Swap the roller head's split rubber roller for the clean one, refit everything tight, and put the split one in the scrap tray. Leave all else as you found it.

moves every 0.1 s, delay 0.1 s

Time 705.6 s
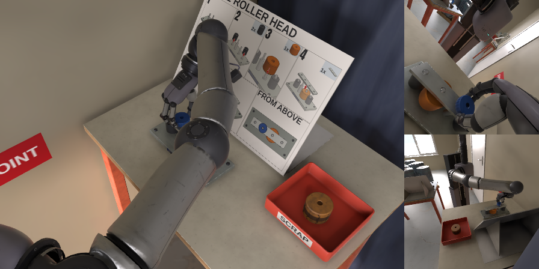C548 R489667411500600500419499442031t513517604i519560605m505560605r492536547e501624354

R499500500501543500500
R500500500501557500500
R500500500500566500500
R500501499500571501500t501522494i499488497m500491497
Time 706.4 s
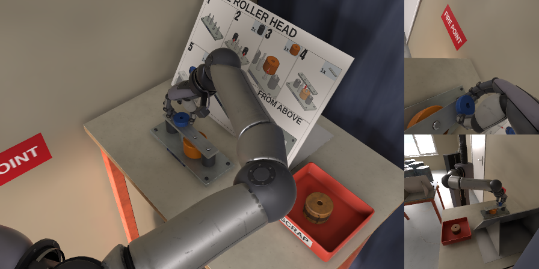C548 R490667411502600499429502571031t512517604i520560605m506560605r492536547e524617326

R499500499502566502500e491447476
R499500499502563502500e470427490
R498500499501562501500e443410505
R500500499501562501500e418407516
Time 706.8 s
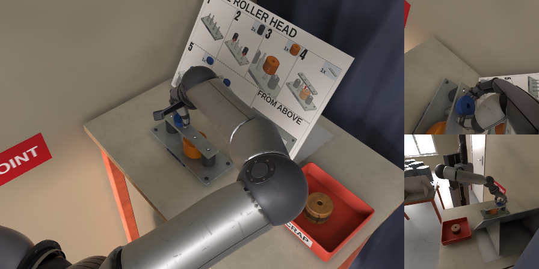C548 R489667410500600500481500598030t509517604i520559605m506560605r492536547e518598322

R502499498501563500500t507522495i498490498
R503499498501565500500
R503499498501568499500
R501499498501571499500
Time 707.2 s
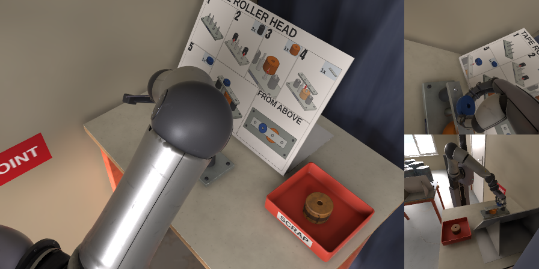C548 R489667410499600500548500588031t512517604i520560606m506561605r492536547e492578329

R500499499500573499500e444501535
R499499499500573499500e455513537
R499500499500573499500e465521538
R498500499500573499500e471528539
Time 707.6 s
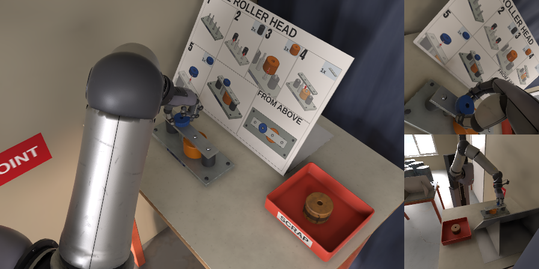C548 R489667410500600500596500528031t514516605i520560606m506559605r492536547e476580340

R498500499500573500500e479535539
R498500499500573500500e486541538
R498500499500573500500e494546536
R498500499500572500500e501548533
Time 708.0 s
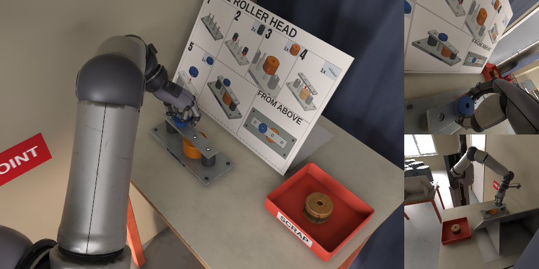C548 R489667410501600500582500443030t513516605i520559606m506559605r492536547e470591352

R498500499500565501500e507546528
R499501499499554501500e509540521
R499501499499536501500e508528513
R499500499499520500500
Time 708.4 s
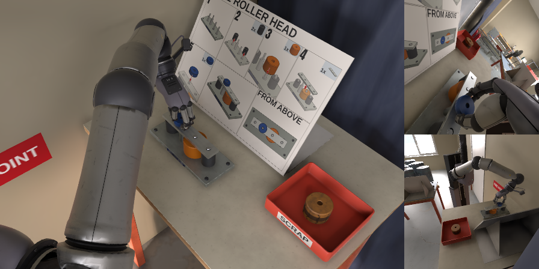C548 R488667410500600500542500409030t513516605i520560606m506559605r492536547e472603359

hold
hold
hold
Rt502523494
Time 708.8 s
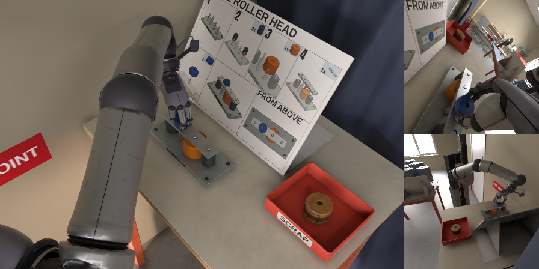C548 R488667410500600499536499407030t513516605i520560606m506559605r492536547e473605360

R500500499500499500500t501518496i499491498m500494498
R499500499500494500500t500507499i500497499m500498499
R499501500500486500500t500499500i500501500m500501500
R499501500500468500500t500498500i500502500m500502500
R499500500500450500500t500497500i499503500m500503500
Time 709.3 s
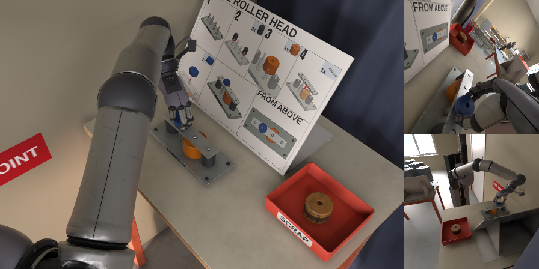C548 R488667410500600499547499412035t513514605i520562606m505561605r492536547e472603359

R500499500501436500500t500496500i500504500m500504500e493454474
R499498499500429500500t500495500i500507500m500507500r500499503e498452468
R499498499500427500500t500497500i500505500m500505500r500499504e505454464
R499498499500427500500r500499505e510458462
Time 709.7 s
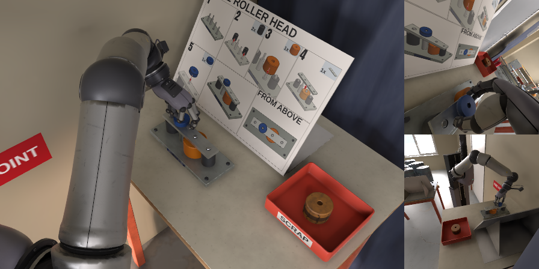C548 R489667410500600500593500464046t513510605i520568606m505568605r492535550e470589350

R498498499500427500500r500499505e517464461
R498499499500427500500t499500500e525470461
R498499498500426500500e533477461
R497499498500426500500r500500501e542485462
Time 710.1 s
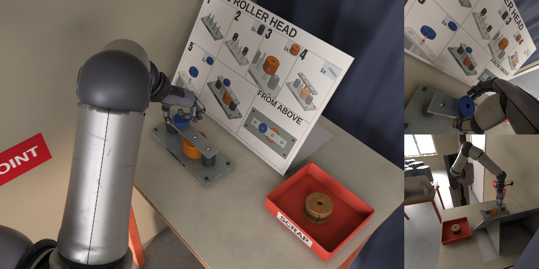C548 R489667410501600500591500541046t513509605i520569606m505568605r492534554e477578338

R497499498500426500500r500500501e552494464
R497499498500427500500e563507466
R498499499501431500500e573523469
R498500500501437500500e581541472
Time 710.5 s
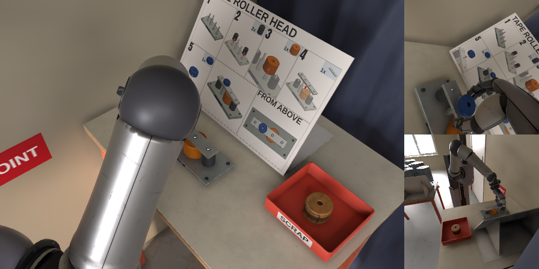C548 R489667409500600499535501594046t512509605i520569606m505568605r492534555e494579327

R499500501501441500500
R501499501501443500500
R503499500501443500500
R503499500501441500500
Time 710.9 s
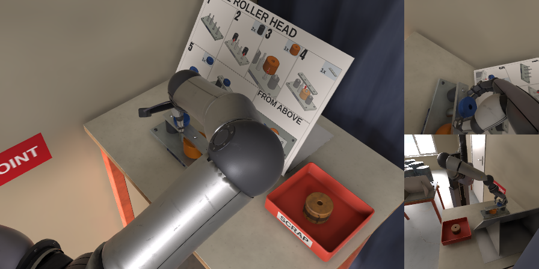C548 R489667410501600500466501594046t512510605i520569606m505568605r492534555e517597321

R502499499501436500500
R500499500501432500500
R499499499501428501500
R498499500501426501500
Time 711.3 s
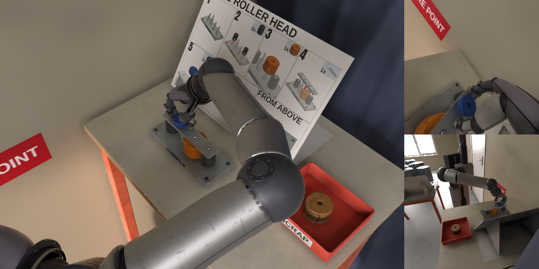C548 R490667410501600500418501557046t512510605i520569606m505568605r492534555e522612327

R498499500500425502500e470524554
R498499500500425501500e460520558
R498499500500426501500e450518558
R497499499500431500500
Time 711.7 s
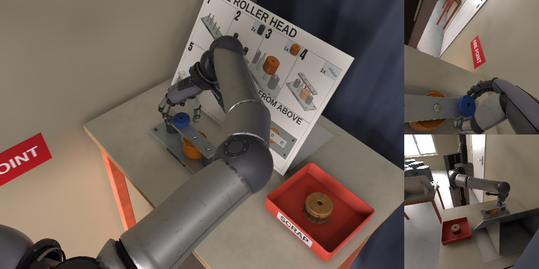C548 R489667411500600501404500471046t512510605i520569606m505568605r492534555e512619344

R497499499500440500500
R497499499499456499500
R498499499499474499500
hold
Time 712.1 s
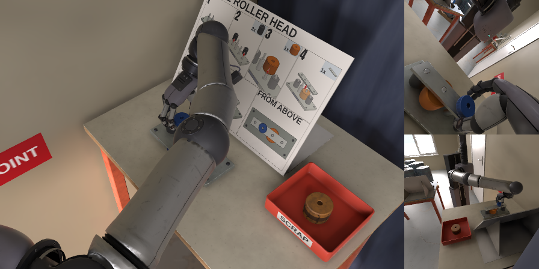C548 R488667411499600500428499431046t512510605i520569606m505568605r492534555e498621355

hold
hold
hold
Rt500501500i500499500
R499499499500502500500t500505500i500495500m500495501
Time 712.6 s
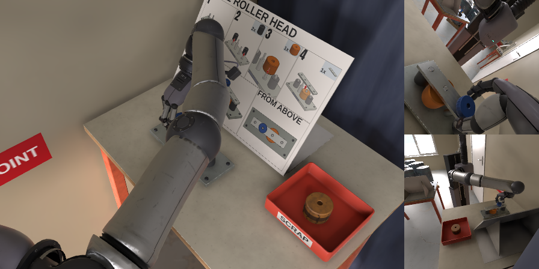C548 R489667410499600500429500430046t512510605i520568606m505568605r492534555e497622356

R500499499500504500500
R500499499500509500500t500504500i500495500m500495500
R499499500500515499500t500504500i500494500m500494500
R499499500500526499500t500505500i500494500m500494500
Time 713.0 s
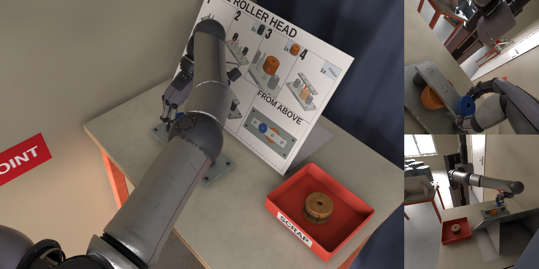C548 R489667411500600500422500437034t512515605i520561606m505561606r492534555e499621355

R499499500501537500500t500502500i500494500m500497500
R500499499501552500500t501507499i500496499m500497499
R500499499501564500500t502515497i499493498m500493497r500500498e551490450
R500499499500572501500t503521495i498490497m499490496e550489443
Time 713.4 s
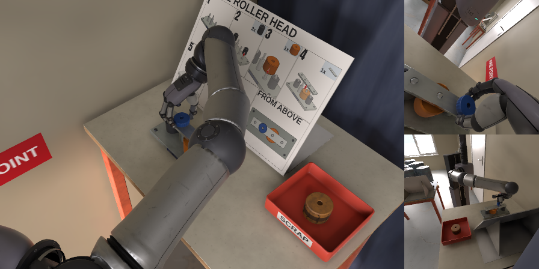C548 R489667411501600500401502487031t512517605i520561606m506561606r492534554e510618345

R500499499501575501500r500500497e543487441
R499498499501576502500t503519495i498489497e533481443
R499498499502576501500t503518495r500500498e521474449
R499498500502573502500r500500498
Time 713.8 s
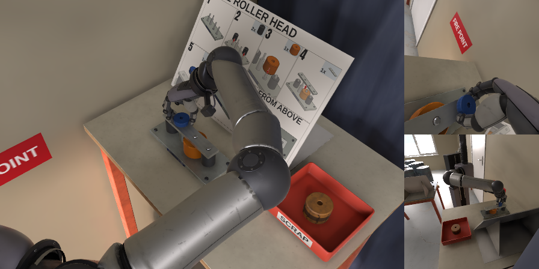C548 R490667410502600499423502563031t513518604i520561605m505560605r492534552e522613328

R498498500502569502500
R497498500502565502500r500500498
R497498499502561501500e450425501
R498499499501559501500t502519495i499490498r500500498
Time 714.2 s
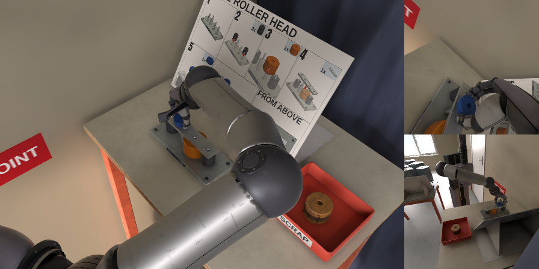C548 R489668410501600500474500597031t511516604i520560605m504560605r492534550e516596322

R499498498501559500500
R500498498501561500500
R500498498501565499500t505519496r500501499e409464527
R500497499501570499500e422484529
